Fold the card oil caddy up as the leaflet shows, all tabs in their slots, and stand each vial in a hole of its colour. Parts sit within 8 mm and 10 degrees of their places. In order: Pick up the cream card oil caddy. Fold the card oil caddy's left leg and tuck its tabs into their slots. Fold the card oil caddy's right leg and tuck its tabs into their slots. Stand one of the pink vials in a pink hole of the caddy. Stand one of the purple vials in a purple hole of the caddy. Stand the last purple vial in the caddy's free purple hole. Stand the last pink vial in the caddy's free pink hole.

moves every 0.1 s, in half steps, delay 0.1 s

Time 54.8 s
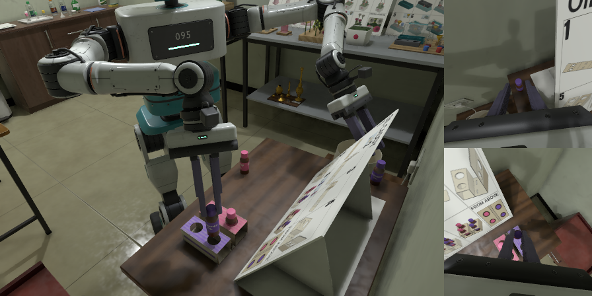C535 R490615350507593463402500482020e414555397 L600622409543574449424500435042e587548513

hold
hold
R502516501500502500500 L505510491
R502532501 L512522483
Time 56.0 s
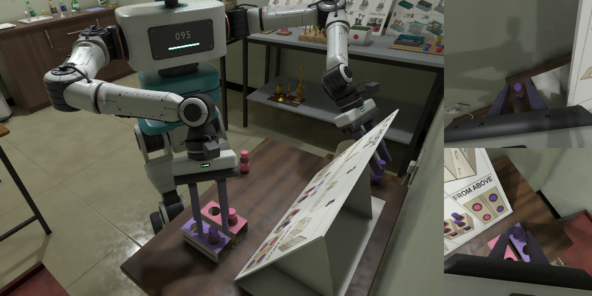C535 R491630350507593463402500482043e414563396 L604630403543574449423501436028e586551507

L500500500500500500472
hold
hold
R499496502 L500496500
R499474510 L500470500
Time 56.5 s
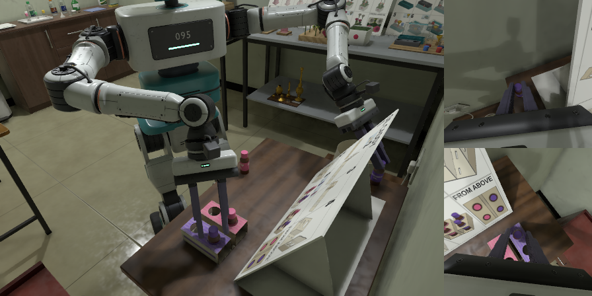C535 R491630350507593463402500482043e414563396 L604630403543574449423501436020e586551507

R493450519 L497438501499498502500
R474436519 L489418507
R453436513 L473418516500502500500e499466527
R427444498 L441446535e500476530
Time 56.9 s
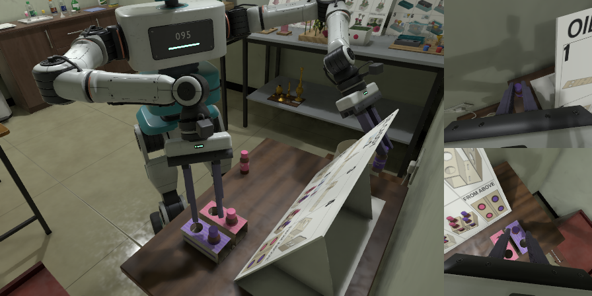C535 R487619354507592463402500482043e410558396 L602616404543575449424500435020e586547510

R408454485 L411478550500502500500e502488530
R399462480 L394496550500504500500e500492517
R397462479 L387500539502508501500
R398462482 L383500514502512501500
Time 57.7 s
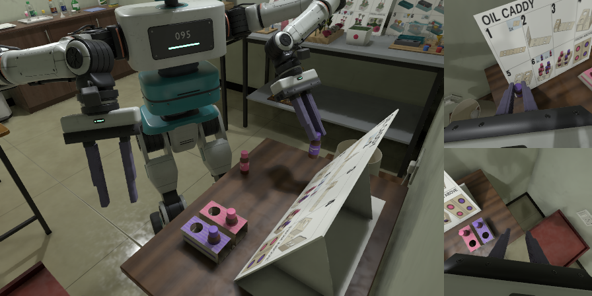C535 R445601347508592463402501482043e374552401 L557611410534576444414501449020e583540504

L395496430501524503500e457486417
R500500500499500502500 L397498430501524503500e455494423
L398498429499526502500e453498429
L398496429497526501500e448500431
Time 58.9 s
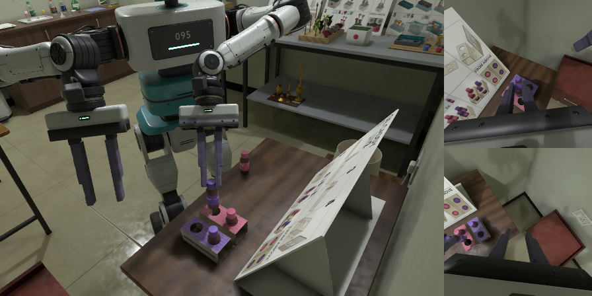C535 R441599346507592463402500482043e370552403 L487609363499575434400500502020e545541458

L462534474
L488526487498504499500
hold
hold
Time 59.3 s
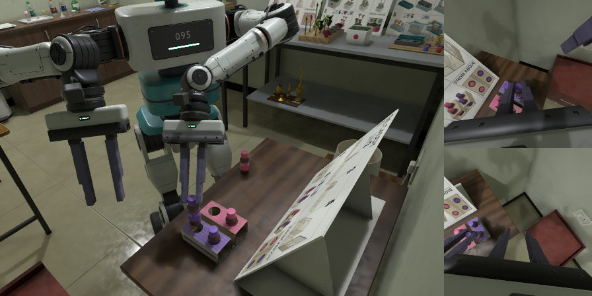C535 R441599346507592463402500482043e370552403 L479614358494575434400500508020e536547453

hold
hold
hold
L502500501
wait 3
L501514498
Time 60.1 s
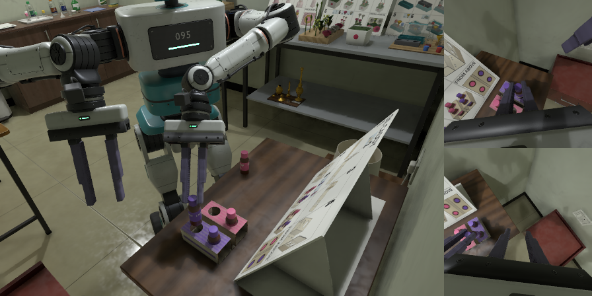C535 R441599346507593463402500482043e370552403 L480614358494575434400500508020e537547453

L499530496
L499544496497498501500
L501548498
L499550502500500500500
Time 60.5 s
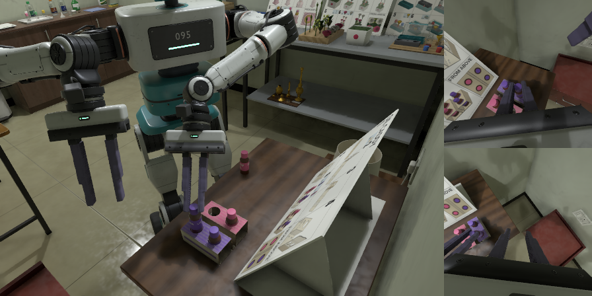C535 R441599346507592463402500482043e370552403 L480622357495574433400500507020e536550452

L499544502500500500523
L497528501
L500508500
hold
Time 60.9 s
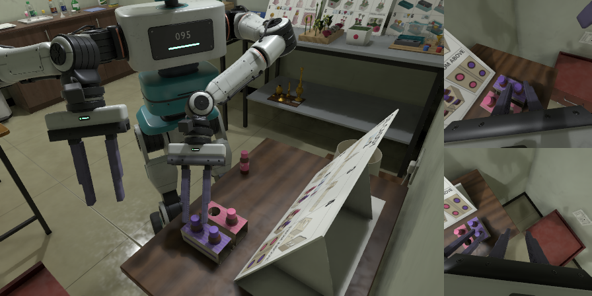C535 R441599346507592463402500482043e370552403 L479629357495574433400499507042e535555451

L502496501
L500472500
R503500503500498500500 L503446503503502499500
R523506525500492500500 L517432512
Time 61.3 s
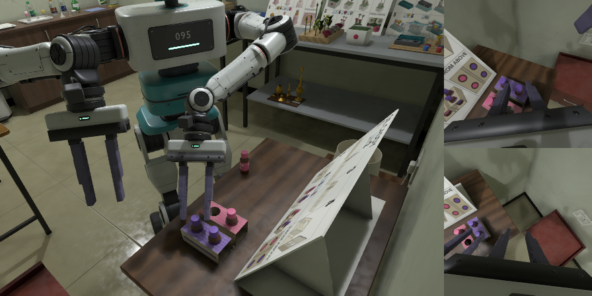C535 R441599346507593463402500482043e370552403 L480625358495574433400500508043e536554452

R546512552502486501500 L538434526500500500500
R562516570502480501500 L563450543
R572520580502476501500 L584468557e585462555
R574522585502474501500 L593476562
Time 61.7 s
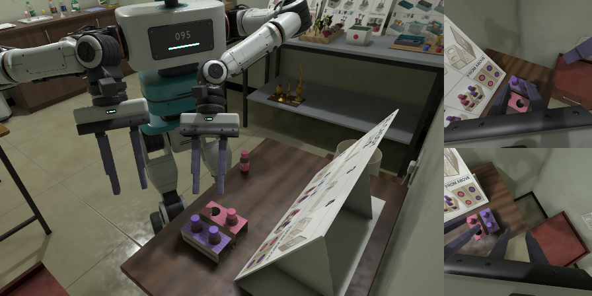C535 R452602358511593464405500470043e373552402 L490612365495574433400500508043e546544457

R574522587502474501500 L592478564
R574520587502474501500 L592478564
R576520586502476501500 L592478564
R576522586503476499500 L592478564
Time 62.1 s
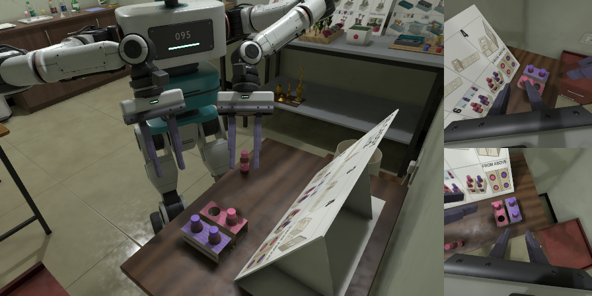C535 R469607378517593468413499452043e381553399 L511607379494574433400500508043e565539473

R574522585503474499500 L592478564e560490595
R572520584500474500500 L592478564e553494599
R574520587500474500500 L592478564e547502603
R574522587501474498500 L587480560
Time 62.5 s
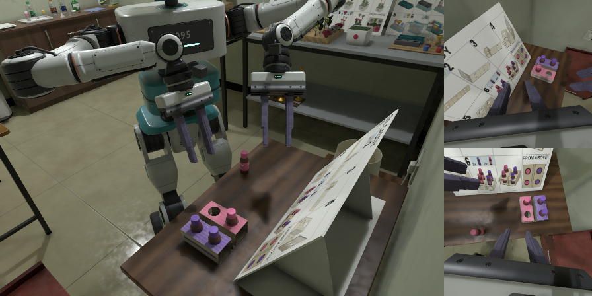C535 R486612397523593472423499436043e396554396 L531601393494574433400500508043e579537494

R574522585499476497500 L577480552
R574520585499476497500 L546490531
R571520582501476498500 L515498512
R553526561501482498500
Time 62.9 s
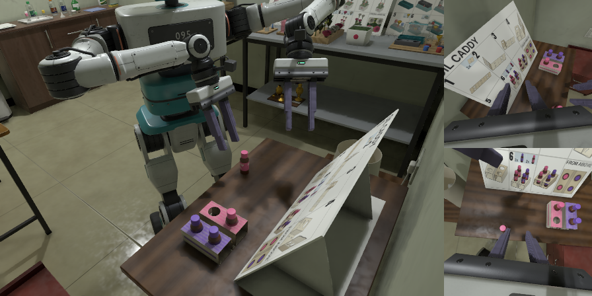C535 R502616416529593476437499422043e414556397 L544598402494574433400500508043e585540512

R534530537501488498500
R515518518501494498500
R504506506
hold
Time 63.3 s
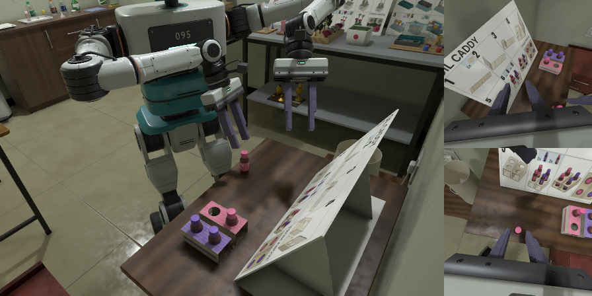C535 R509621423531593478443500418043e424558399 L544598402495574433400500508043e585540512

hold
R505522493
R510542489
R512544489500498500500
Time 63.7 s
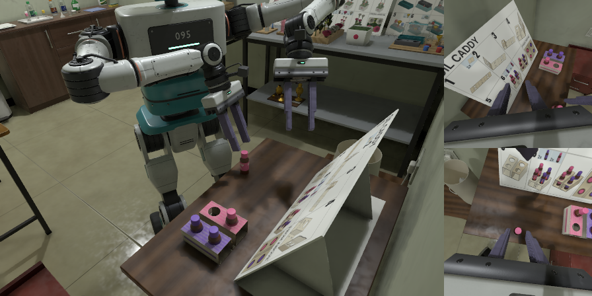C535 R509625422531593479443500418043e424559399 L544598402495574433400500508043e585540512

R511536493500498500460
R506520496500500500460
R501506498500500500460
R500500500500500500460
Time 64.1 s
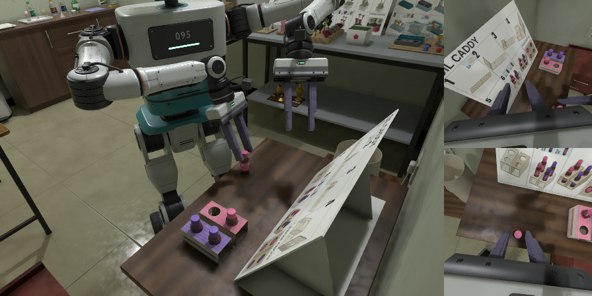C535 R511631421531593479444500417030e425564399 L544598402495574433400500508043e585540512

hold
hold
R500494500
R501468503
R501440498500502500500
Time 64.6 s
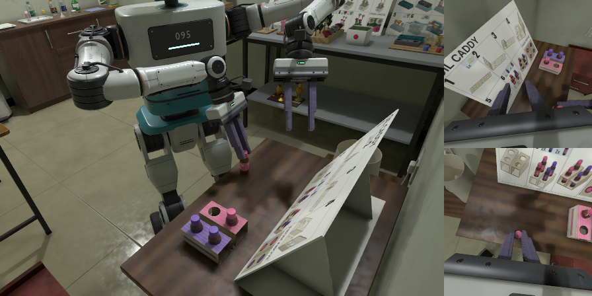C535 R511630421531593479444500417020e425563399 L544598402495574433400500508043e585540512

R491426478500508500500 L500500500
R479428450500514500500
R467454419500524500500
R456482394499532502500
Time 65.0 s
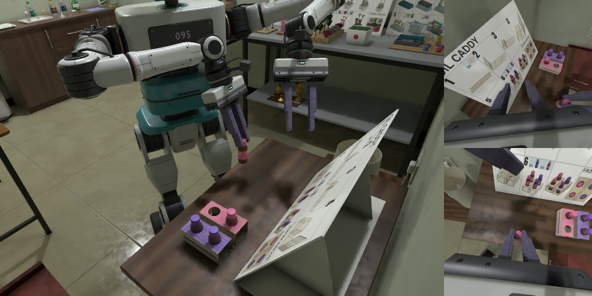C535 R509616416530593477439500421020e422556398 L544598402495574433400500508043e585540512

R451494384500534500500
R451494384500536500500
R451494386498536499500
R453496391498534499500
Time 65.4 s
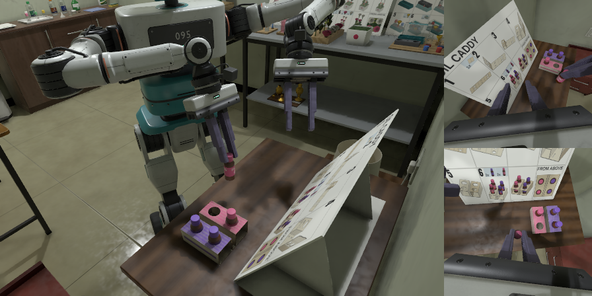C535 R499613391523593471421501439020e410555396 L544598402495574433400500508043e585540512

R462508413498526499500
R475518443497516501500
R488514473497508501500
hold
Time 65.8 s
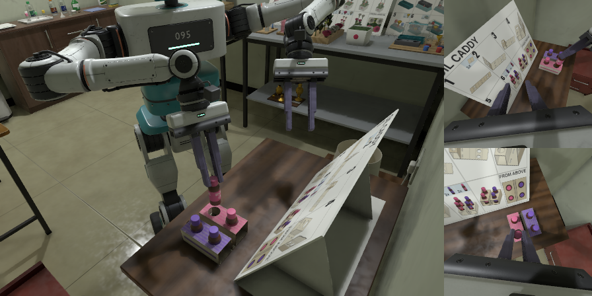C535 R491614372517593467410500456020e404556396 L544598402495574433400500508043e585540512

hold
hold
R501514498
R501530498
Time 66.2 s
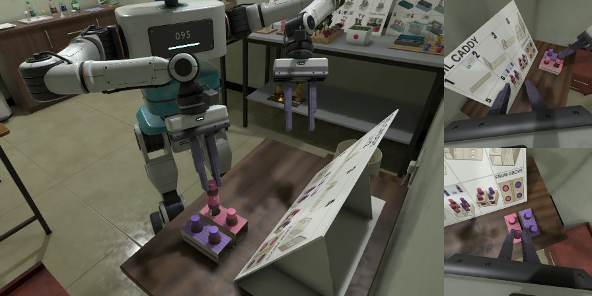C535 R490615371516593466410500457020e404556396 L544598402495574433400500508043e585540512

R501542498
R500548500
R500552500
R500546500501500498523
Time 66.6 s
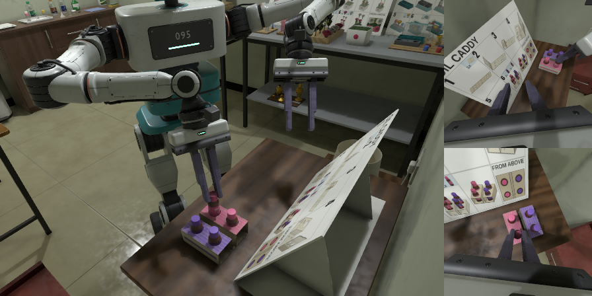C535 R490625371516593466410500457020e404560396 L544598402495574433400500508043e585540512

R502526501
hold
R500500500
R497496501
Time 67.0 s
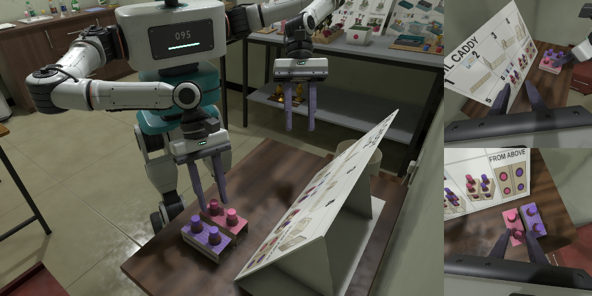C535 R490630371517593466410500457043e404563396 L544598402495574433400500508043e585540512

R494472511
R486442521
R466426524499500502500
R442420520
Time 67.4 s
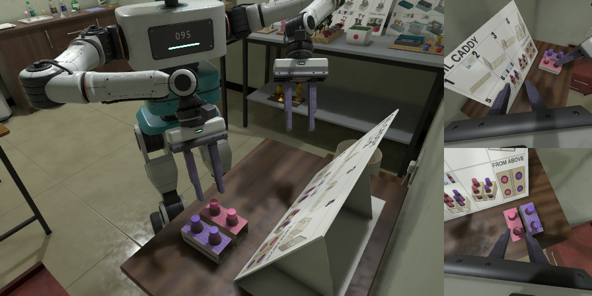C535 R488621374517592466410500457043e402560396 L544598402495574433400500508043e585540512

R420422512
R408428508
R411436505
R425448504
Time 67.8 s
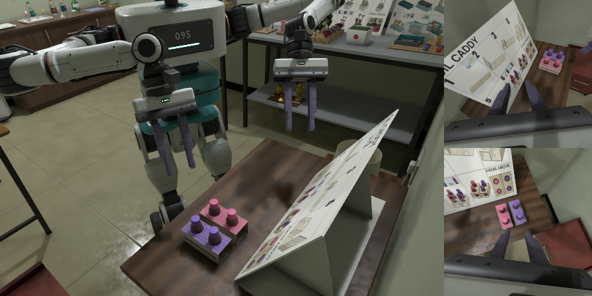C535 R470605377517592465410500457043e387553398 L544598402494574433400500508043e585540512

R457472502
R487492502
hold
R500500500
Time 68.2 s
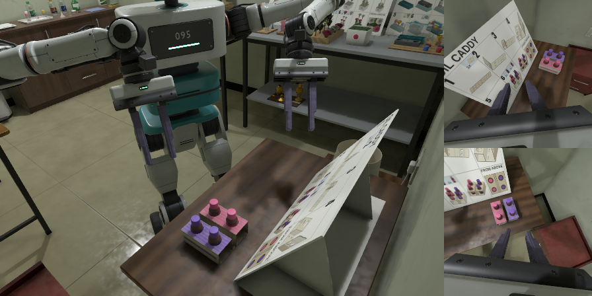C535 R462599377516593466410500457043e377551400 L544598402495574433400500508043e585540512

hold
hold
hold
hold
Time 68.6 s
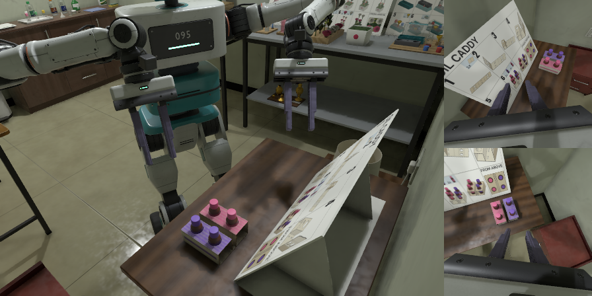C535 R462599377516593466410500457043e378551400 L544598402495574433400500508043e585540512

hold
hold
hold
